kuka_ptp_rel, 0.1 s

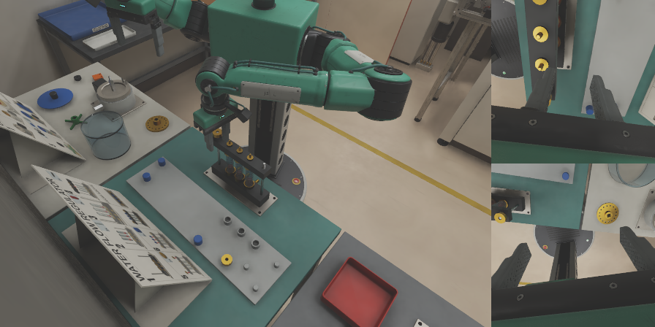R joints 136 39 -98 101 -51 103 -116, 471 -170 412, 0 0 -100, 0 -100 0, 110. L joints 110 29 -96 107 108 -89 144, 516 68 207, 0 -1 -100, 92 -38 0, 44. Torso joints 594. Camera 1052 388 826, -60 -26 -75, -42 91 2

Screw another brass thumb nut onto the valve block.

L: PTP_REL {A1 -1.12, A2 0.65, A3 -0.56, A4 -2.17, A5 -1.58, A6 0.10, A7 -3.00}
